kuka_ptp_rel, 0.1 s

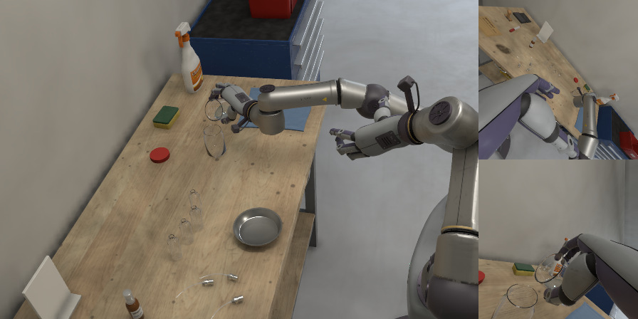R joints -26 63 38 82 -50 -84, 811 -56 150, 69 -16 -71, 60 -41 68, 64, tips 17 12 137, 26 92 138, 5 93 138, -15 90 134. L joints -81 -30 116 -51 83 160, 275 160 418, 53 -78 -33, -60 -62 50, 106, tips 17 12 136, 28 -115 137, 5 -116 138, -18 -116 134. Camera -11 1026 1133, 44 -61 -67, -86 -49 -12

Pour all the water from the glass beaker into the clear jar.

R: PTP_REL {A1 -0.24, A2 0.42, A3 -0.40, A4 -0.82, A5 -0.44, A6 -1.17}
R: GRIP(49.1)
